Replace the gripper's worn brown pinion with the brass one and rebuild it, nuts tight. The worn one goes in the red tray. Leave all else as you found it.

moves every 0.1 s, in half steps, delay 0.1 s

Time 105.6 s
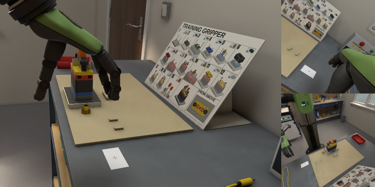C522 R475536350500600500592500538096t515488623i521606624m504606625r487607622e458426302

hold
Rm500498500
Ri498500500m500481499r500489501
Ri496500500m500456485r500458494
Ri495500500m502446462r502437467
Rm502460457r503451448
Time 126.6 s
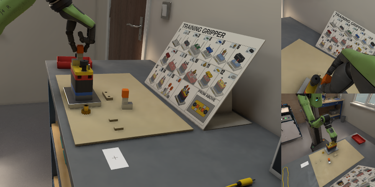C522 R455538448496599511593500537009t515528625i516560627m506544574r490540566e387529393

Rt501513496i503485494m500500497r500500497
Rt501516495i502485494m500500497r500500497
Ri502486495m500500497r500500497
R500498500t501515496m500500497r500500497
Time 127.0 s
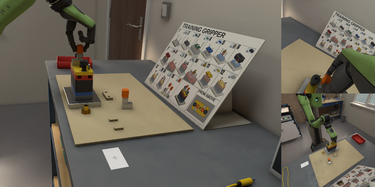C522 R455538448496599511593500537007t515528624i516558626m507544571r490540563e387529393

R500494500t501514496m500500497r500500497
R500486500
R500478500m500500497r500501497
R500472500
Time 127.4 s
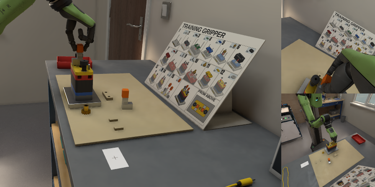C522 R455536448496599511593500537008t515529624i516558626m507544568r490540559e388528394

R500466500
R500466500m500500497r500501498
R500472500
R500484500
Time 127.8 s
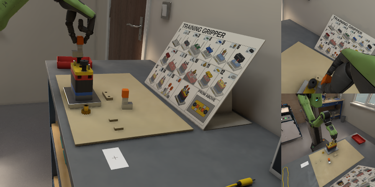C522 R455529448496599510593500537008t515529624i516558626m507544565r490542556e390526396

Rm500501499r500501500
hold
hold
R513500523500496500500
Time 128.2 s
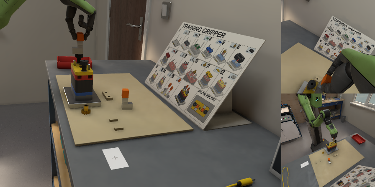C522 R455528448496599510593500537008t515529624i516558626m507545563r490543556e391526396

R530500545500490500500
R546506568500488500500
R551516579500488500500
R548538575500488500500
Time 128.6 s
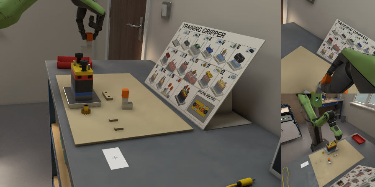C522 R463530461495599510590501544008t515529624i516558626m507545563r490543556e396519405

R542560564502490499500
R535578552501494498500
R527586542501494498500
R519588530
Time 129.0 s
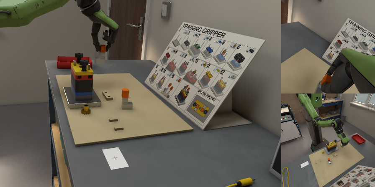C522 R471545473494599509587501550008t515529624i516558626m507545563r490543556e398515411

R512586519
R507576508
R502564501
R499546498
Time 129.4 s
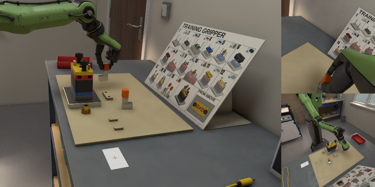C522 R473562475494599509587500550008t515529624i516558626m507545563r490543556e398514411

R499528498
R499512498
hold
hold
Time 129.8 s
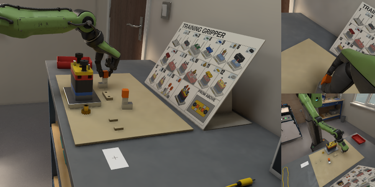C522 R473565475495599510587500550008t515529624i516558626m507545563r490543556e398514411

R500500500500500500500t502511497i502489496
Rt501504499i501496499
Rt500499500i500501500
Rt500498500i500502500
Rt499497500i499503500
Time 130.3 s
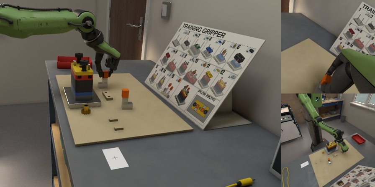C522 R473566475495599510587500550010t515527624i516560626m507545563r490543556e398514411

Rt500496500i499504500
Rt500495500i499509500m500498503r500498504
Rt500498500m500499503r500497506
Rt500501500m500499507r500498507
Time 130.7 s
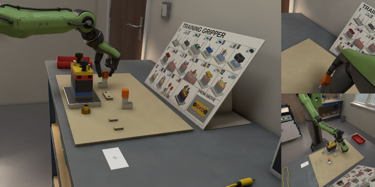C522 R473565475495599510587500550018t515523624i515567626m507544565r490542558e398514411

Rt500501500m500501505r500499506
Rt500501500m500500503r500500504
Rm499500502
R500496500m499500502
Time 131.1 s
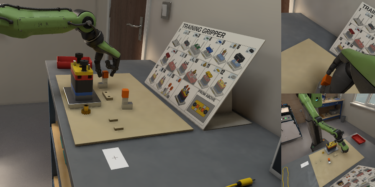C522 R473565475495599510587500550019t515524624i515570626m507544570r490540565e398514411

R500472500498498499500m500500502
R497446497498494499500m500500502
R485424486495492497500m500500502
R471412473495492497500m500500502
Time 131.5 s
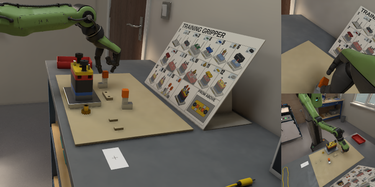C522 R472558475495600508585500552018t515524624i515570626m506543572r490540566e397515410

R461410462495492497500
R455418453493492498500
R442442440493494498500
R434470432493496498500
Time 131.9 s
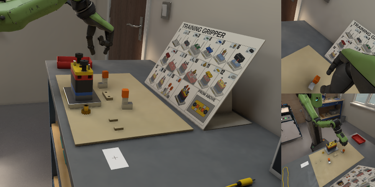C522 R464539466498600504582499557018t515524624i515570626m506543574r490540566e392521406

R440498439493496498500
R455518455
R477532478
R492534494
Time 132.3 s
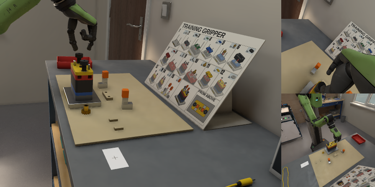C522 R453540454500600501581499558018t515524624i515570626m506543574r490540566e384528399

R500522500498498501500
hold
R500500500500500500500
hold
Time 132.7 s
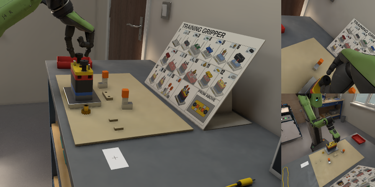C522 R453543454500600500581500559018t515524624i515570626m506543574r490540566e384529398

R499500496
R494500475500506500500
R489500457500512500500
R488500483500504500500
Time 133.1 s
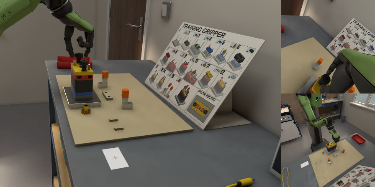C522 R452544450500600500583500556018t515524624i515571626m506543574r490540566e383531394

R487500521500490500500
R478500538500484500500i501498499
R470500538500484500500i502495499
R500500542i502492498
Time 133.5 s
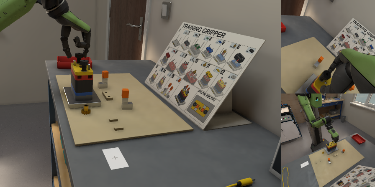C522 R449544453500600500579500561021t515524624i514576626m506543574r490540566e380531398

R540498542i501494499
R545498511500506500500i500499500
R529502477500512500500i499501501
R525500465500514500500
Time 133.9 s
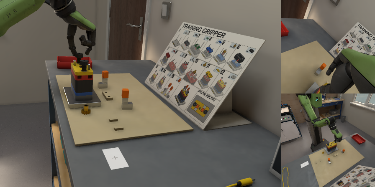C522 R454543458500600500579500561020t520521625i516568625m506543574r490540566e385527400

R528500467500514500500t491503499
R500502458500510500500t489507499
R462502457t491510499
R457502488500494500500t498504500
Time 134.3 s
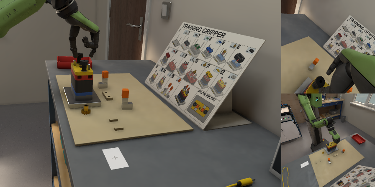C522 R455544450499600500584501554018t514523624i515570626m506543574r490540566e384530394

R470498524499486498500t502500500
R474498537500482500500
R471500536500484500500
R502500541500490500500t501499500i502492499
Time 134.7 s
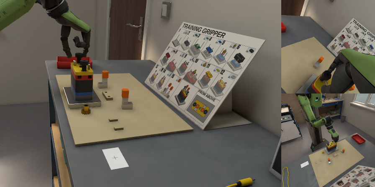C522 R449543453500600500579500561020t514525624i514575626m506543574r490540566e380530398

R540500542
R544498514500506500500i500499499
R528502475500514500500i500501500
R526500463500516500500
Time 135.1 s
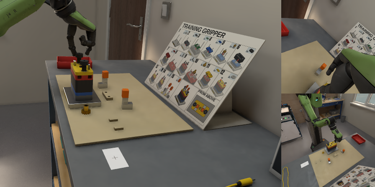C522 R454543458500600500579500561020t520521625i515569625m506543574r490540566e385527400

R529500464500514500500t493504499
R499500461499510498500t491508499
R461502460t494510499
R455500489500494500500t499503500
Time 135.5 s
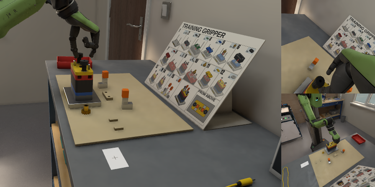C522 R455544450500600500584500554018t514524624i515570625m506543574r490540566e384530394

R471496523500486500500t502500500
R475498535500484500500t502498500
R470500532500484500500i501494499
R493500517500494500500i501492499
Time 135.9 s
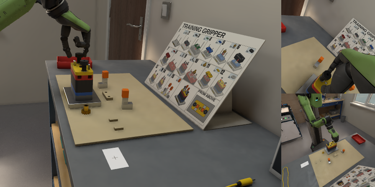C522 R449543453500600500579500561020t515524624i514576626m506543574r490540566e380531398

R523500501500506500500i501492499
R532500495500508500500i500498500
R522502496501506502500
R508500500i499501500
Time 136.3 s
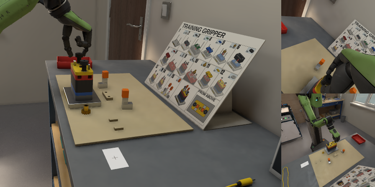C522 R452544454500600500580500559017t515524624i515568625m506543574r490540566e383529398

R500498500500500500500i500501500
hold
hold
hold
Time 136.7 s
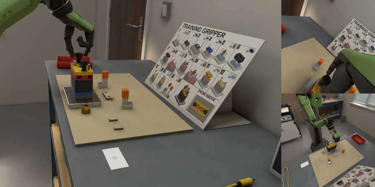C522 R452543454500600500581500559018t515524624i515569625m506543574r490540566e384529398

hold
R506500525500494500500
R511500545500490500500
R512498519500498500500
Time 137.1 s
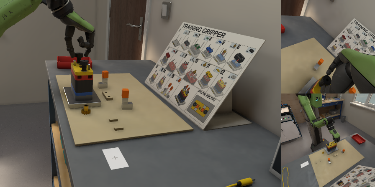C522 R453544457500600500579500561021t514520624i515569625m506543574r490540566e385527401

R513498481500508500500t501505500
R525500465499514498500t499507499
R531500465499514498500t495507499
R499500461501510498500t493510499
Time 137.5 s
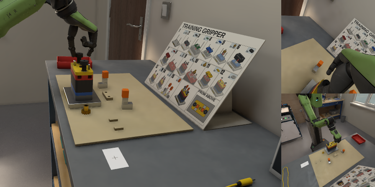C522 R456544454500600500583501556025t520517625i515569625m506543574r490540566e387527398

R459500462t496511499
R455500489500494500500t499502500
R471496523498486501500t501498500
R475500535498484501500t501497500
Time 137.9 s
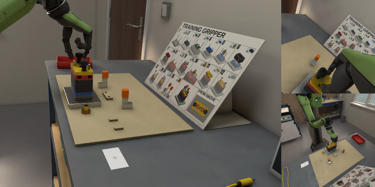C522 R451543449501600500583499556016t514527624i514573626m506543574r490540566e382530395

R473502535501484502500
R502500541i501492499
R540498542i501493499
R544498514500506500500i500499500
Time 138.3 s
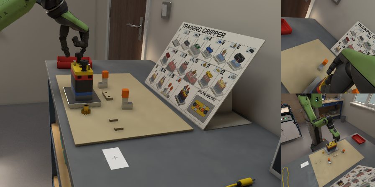C522 R450543457500600500577500563017t515524624i515569625m506543574r490540566e384528401

R529502477500512500500
R526500463499516498500
R529500464499514498500t493504499
R499500461501510498500t491508499
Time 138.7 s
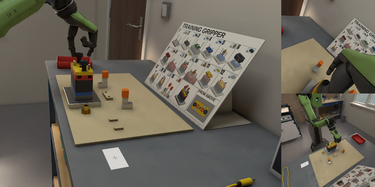C522 R456543454499600500583501556025t520517625i515569625m506543574r490540566e387527398

R461502460t494510499
R455502489500494500500t500503500
R471496523498486501500t502499500
R476498537498484501500
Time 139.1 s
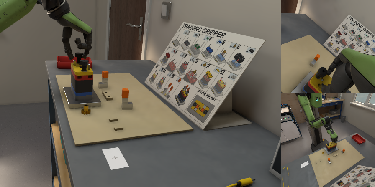C522 R451543449500600500583499556017t513526624i514572626m506543574r490540566e382530395

R472500538500484500500
R502500541500490500500i502493499
R540498542i501494499
R543500512500506500500i500499500
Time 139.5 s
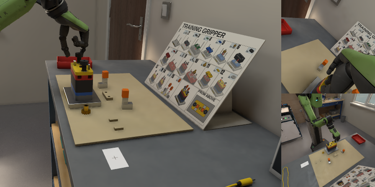C522 R450543457500600500577500563018t515524624i516570625m506543574r490540566e384528401

R528502475500512500500
R526500463500516500500
R529500466500516500500t493505500
R499500461t491509499
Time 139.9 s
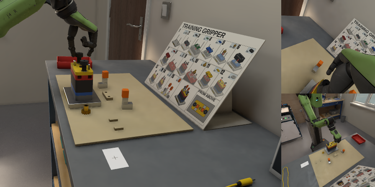C522 R456543454499600500583501556025t520516625i515569625m506543574r490540566e387527398

R461500460t495510499
R455500489500494500500t500502500
R471498523500488500500t502499500
R475500535500484500500
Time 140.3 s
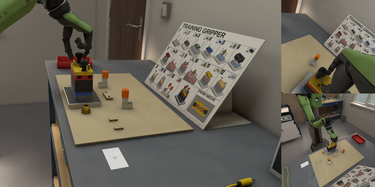C522 R451543449500600500583500556017t513526624i514572626m506543574r490540566e382530395

R471502536500482500500
R501502544i501493499
R538498543i501493499
R543498512500506500500i500499500
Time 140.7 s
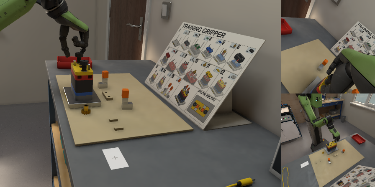C522 R450543458500600500577500564017t515524624i515570625m506543574r490540566e383528401

R529502477500514500500
R527502465500516500500
R529500466499514498500t493504499
R499500461499510498500t491508499
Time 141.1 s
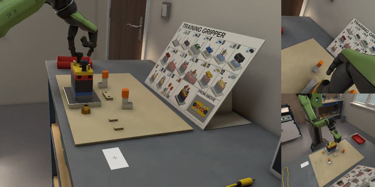C522 R456543454499600500583501556025t521516625i515569625m506543574r490540566e387527398

R461502460t494510499
R457502488500494500500t499503500
R471496523500486500500t502500500
R473498535500484500500t502498500
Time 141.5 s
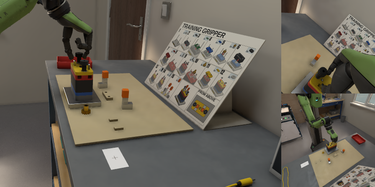C522 R451543449500600500583500556017t513525624i514572626m506543574r490540566e382530395

R471500536500484500500
R502500541i502492499
R540498542
R544500514500506500500i500499500
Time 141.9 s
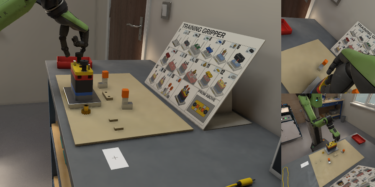C522 R450543457500600500577500563018t515524624i516569625m506543574r490540566e383528401

R529502477500512500500
R526502463500516500500i499501500
R529500466500516500500t493505500
R499500461t492509499
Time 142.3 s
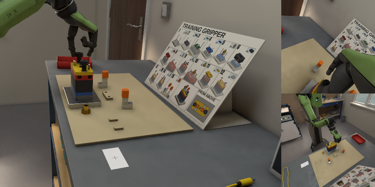C522 R456543454499600500583501556025t520516625i515569625m506543574r490540566e387527398

R461500460t495511499
R454500487500494500500t500503499
R471498523500486500500t501499500
R475500535500484500500t502498500
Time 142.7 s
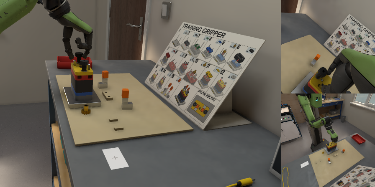C522 R451543449500600500583500556017t513526624i514572626m506543574r490540566e382530395

R471502536500484500500
R502502541t501499500i502493499
R540498542i501493499
R543498512500506500500i500498500
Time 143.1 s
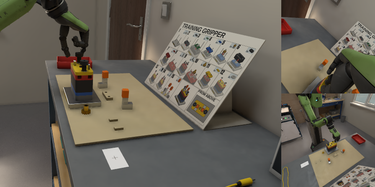C522 R450543457500600500577500563017t515524624i515570625m506543574r490540566e384528401

R529502477500512500500i500501500
R526500463500516500500t497503500
R529500470500514500500t493505499
R504500486501502498500t491509499
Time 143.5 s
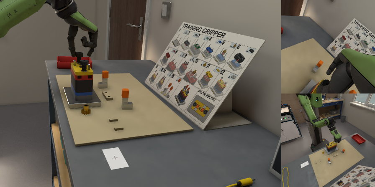C522 R456543454499600500583501556026t520516625i515570625m506543574r490540566e387527398

R471500502501492498500t494511498
R466500506500492500500t497508499
Rt500505499
hold
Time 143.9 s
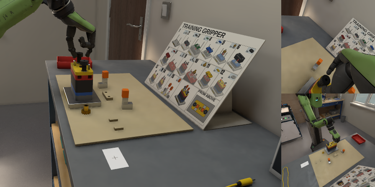C522 R453543454500600500581500559015t511527624i515570625m506543574r490540566e384529398

R502502499t503499500
Rt503497501
Rt503497501
R497500503t502498501
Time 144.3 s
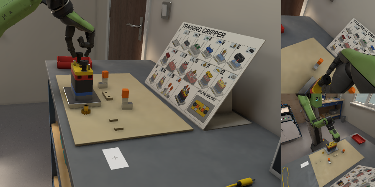C522 R453544454500600500581500559016t514525624i515570625m506543574r490540566e384529398

R498500501
hold
hold
hold
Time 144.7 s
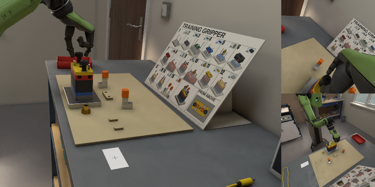C522 R453544454500600500581500559018t515524625i515570625m506543574r490540566e384529398

hold
R494500475500506500500
R489500457500510500500
R488498483500502500500
